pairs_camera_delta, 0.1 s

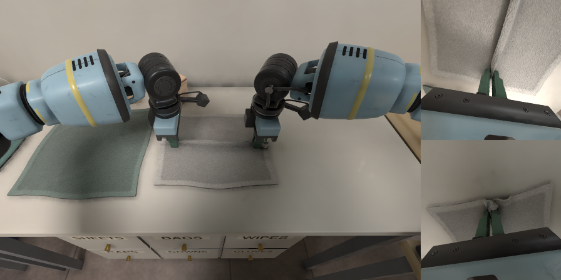R 128 6 562, 0 62 79, 0 79 -62, 7. L -99 4 563, 1 62 79, 0 79 -62, 7. Base. Head 0 52. Camera 1279, 0 -62 -78

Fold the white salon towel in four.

R: position x=+1 y=-6 z=-7 rotation rx=-0.1 ry=+0.2 rz=-0.1 grip=-3 | L: position x=-1 y=-4 z=-7 rotation rx=-0.3 ry=-0.3 rz=+0.1 grip=+1 | base forward=+0 left=+0 turn_left=+0.0 | head pan=+0.1 tilt=+0.0
